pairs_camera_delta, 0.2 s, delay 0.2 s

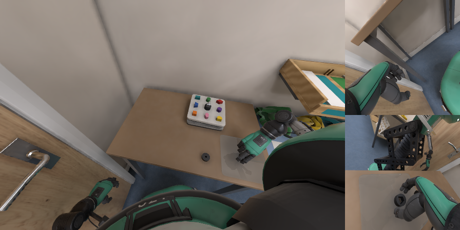R 338 190 533, -2 63 77, -84 41 -36, 51, tips 15 14 124, 23 80 125, 6 80 125, -10 41 66, -21 39 59. L -303 392 585, -3 63 78, -21 76 -62, 40, tips 15 -19 125, 21 -74 125, 4 -74 125, -12 -75 122, -27 -77 109. Base. Camera 1352, 2 -63 -78

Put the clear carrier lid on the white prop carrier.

R: position x=+0 y=+1 z=+1 rotation rx=+0.1 ry=+0.3 rz=+0.4 grip=-22 thumb thumb_x=+0 thumb_y=+12 thumb_z=+0 index index_x=+0 index_y=-12 index_z=+0 middle middle_x=+0 middle_y=-11 middle_z=+0 ring ring_x=+0 ring_y=+0 ring_z=-1 little little_x=+0 little_y=+0 little_z=-1 | L: position x=+0 y=+0 z=+0 thumb thumb_x=+1 thumb_y=+0 thumb_z=-1 index index_x=+0 index_y=+0 index_z=+0 middle middle_x=+0 middle_y=-1 middle_z=+0 ring ring_x=+0 ring_y=+0 ring_z=+0 little little_x=+0 little_y=+0 little_z=+0
